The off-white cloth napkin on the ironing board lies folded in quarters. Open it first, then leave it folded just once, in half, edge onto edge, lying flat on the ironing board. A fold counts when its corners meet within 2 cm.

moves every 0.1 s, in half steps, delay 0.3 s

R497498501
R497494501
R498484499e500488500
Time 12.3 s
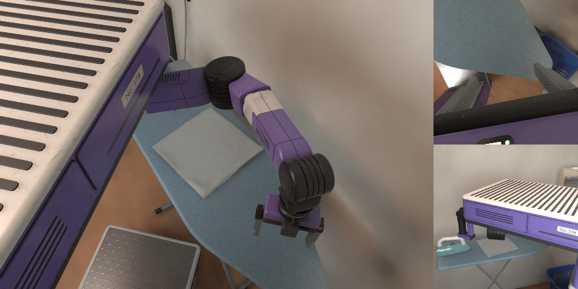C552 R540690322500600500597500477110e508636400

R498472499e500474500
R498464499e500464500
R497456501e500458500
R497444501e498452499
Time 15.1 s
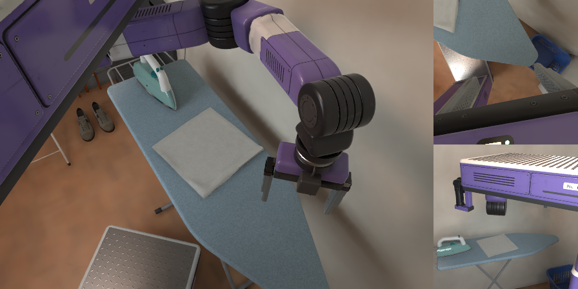C552 R540645322500600500597500477110e507591400

R461534560500508500460
R451542575500510500460
R444550585500510500467
R441552590500512500500
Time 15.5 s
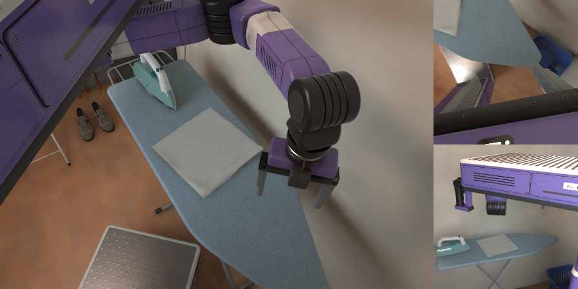C552 R537648328500600500597500474093e507592405

R438554591499512502500
R440554592501512503500
R440554592502512501500
R440554592502512501500
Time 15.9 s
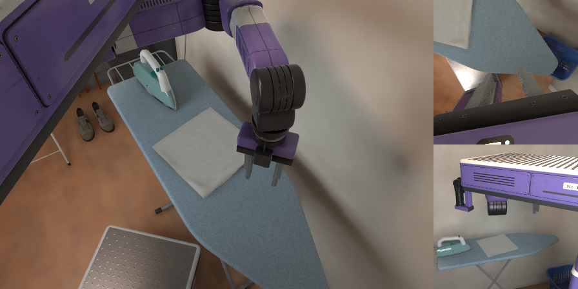C552 R525660347501600500594499466050e504598426

R440554592501512503500
R441554590501512503500
R441554590500512500500e425542582
R441554590500512500500e415542583
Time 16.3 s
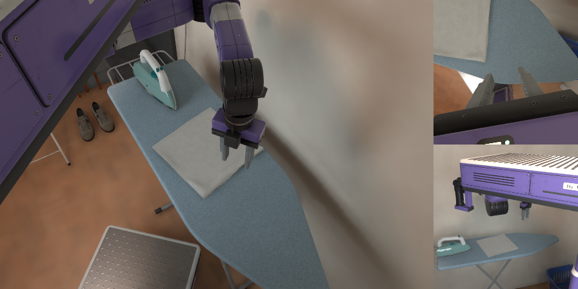C552 R512672368501600500591499458050e494606448

R440554592502512501500
R440556592502512501500
R441552590500512500500
R441554590500512500500
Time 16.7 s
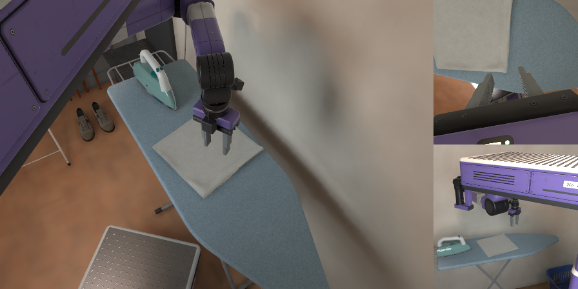C552 R500685388500600499586499449050e477615467

R441554590502512501500
R441554590502512501500
R442554589502512501500
R442556584500510500500
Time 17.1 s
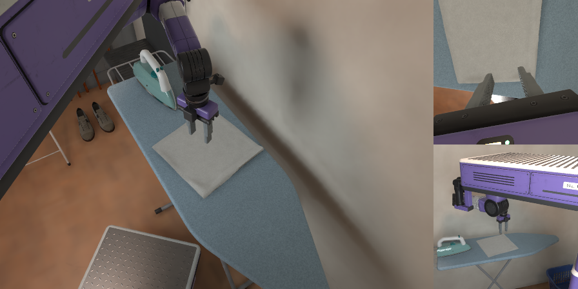C552 R485699411500600499580499441050e445621486

R448558569500510500500
R452560552503512499500
R456564534503512499500
R458566520500510500500
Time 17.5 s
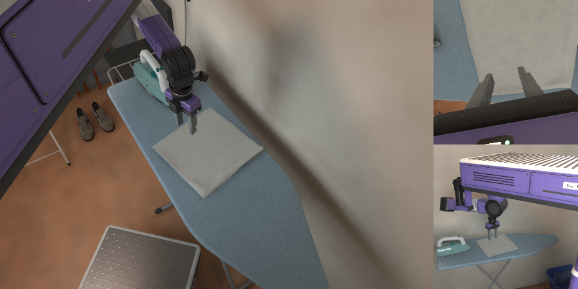C552 R474711427500600499576499435050e424621490

R466556511500508500500
R474540507500506500500
R488520504
hold
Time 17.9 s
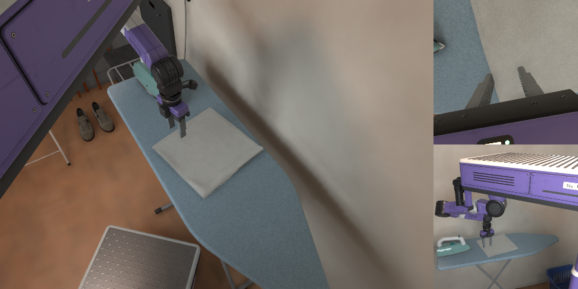C552 R464727434500600499569499428050e408625490

hold
R499498497
hold
R497500498499500497500
R495502497496500495500e472506496
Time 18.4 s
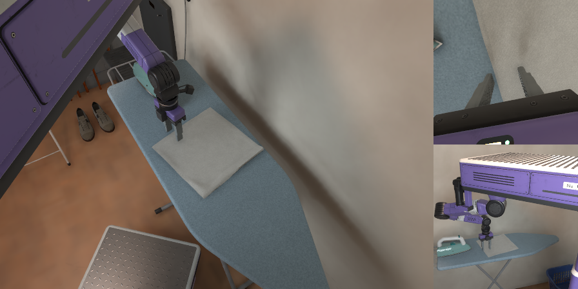C552 R462729435501600499568499427050e407626490

R497506498
R500508500498500499500
R501508498
R501508498
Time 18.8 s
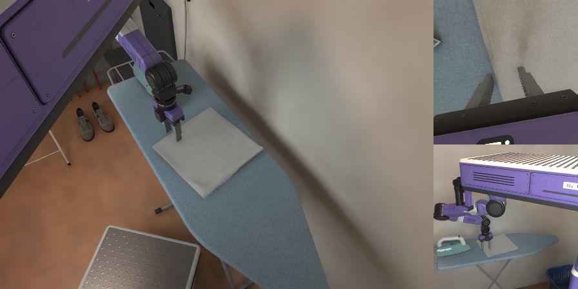C552 R461730434503600498569497427050e404627490

R500508500
R500508500
R498508499
R500498500
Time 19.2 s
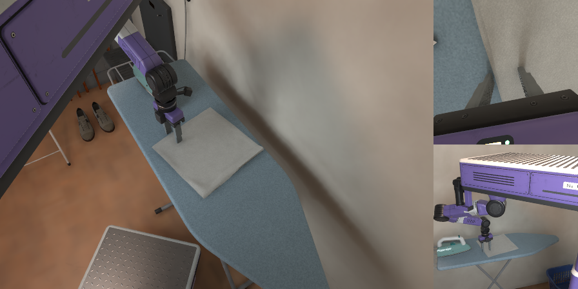C552 R462732434503600497568496427050e403629489

hold
hold
hold
hold
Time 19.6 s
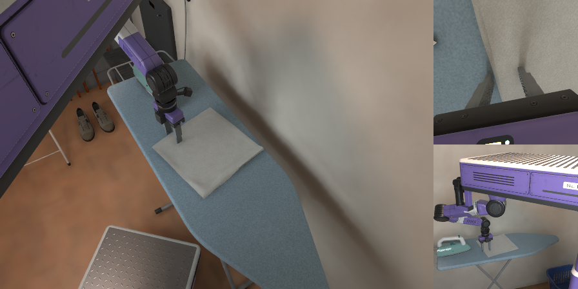C552 R462733435503600498568496427050e403629489

hold
R499498497500500500484
R501498496500500500467
hold
R502498497500500500460
R502500497500500500490
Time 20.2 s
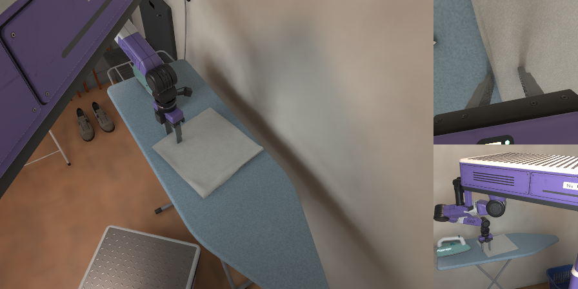C552 R462733434503600497568496427050e403629489

R502500497500500500495
hold
R502500497
R502500497
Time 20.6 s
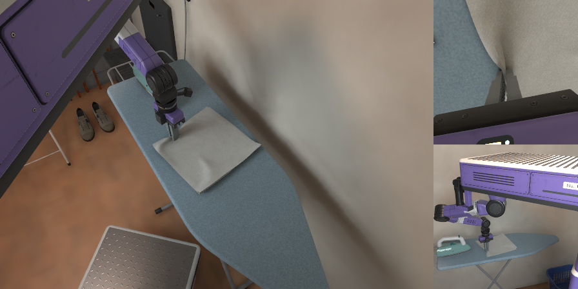C552 R462733434503600497568496427007e403629489

R503500495498500499500
R504494493494500494500
R507490493488500490500
R506492494486500488500
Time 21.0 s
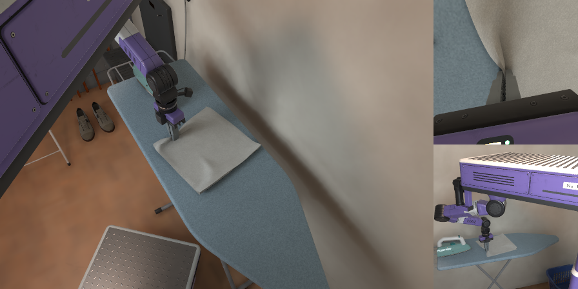C552 R462733434503600497568495427004e404630489

R505498496490500489500
R503504495494500494500
R501506498
R494504513500504500500
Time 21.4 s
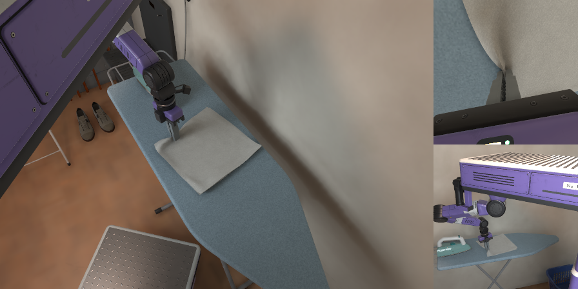C552 R463732433510599489568485428004e398628489

R487500527500510500500
R480500545500514500500
R478500552500516500500
R477500554502516501500
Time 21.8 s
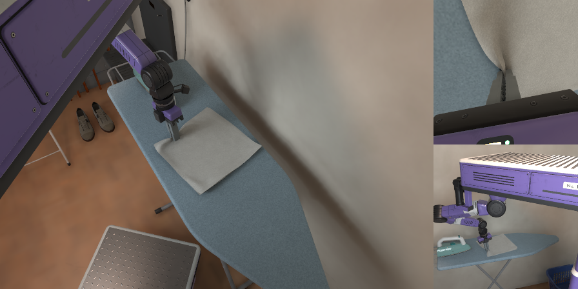C552 R463733434512598487566483427004e395627488

R476500551502516501500e475468498
R480500545500514500500e465490491
R485500533500510500500e473492494
R492500519e494492498
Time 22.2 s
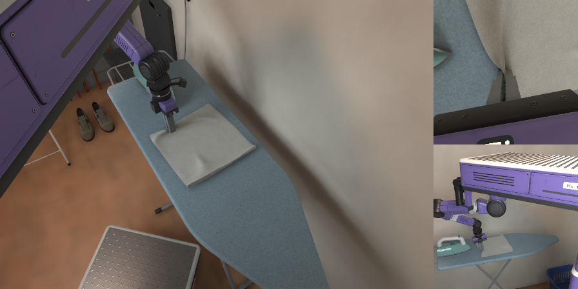C552 R458733444510599486557483419004e393617489

hold
hold
hold
R498494503510500507500
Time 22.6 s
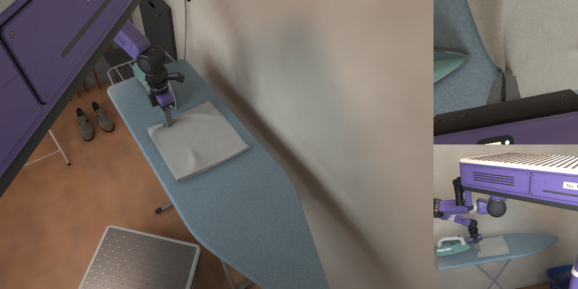C552 R456733449509598484551482416004e388614488

R495490508521500511518
R496490509523500513500
R496494509518500512500
R497498505512500508500
R498498503
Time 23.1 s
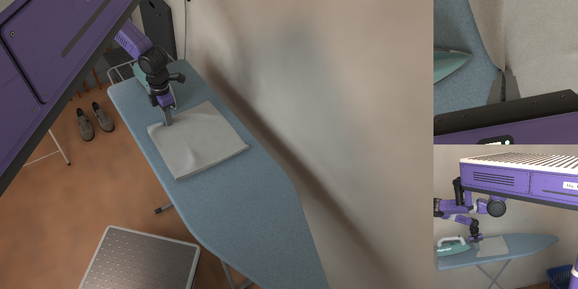C552 R455732450505600492552490415004e391614489

hold
R497494501
R497482493
R495468485500500500511
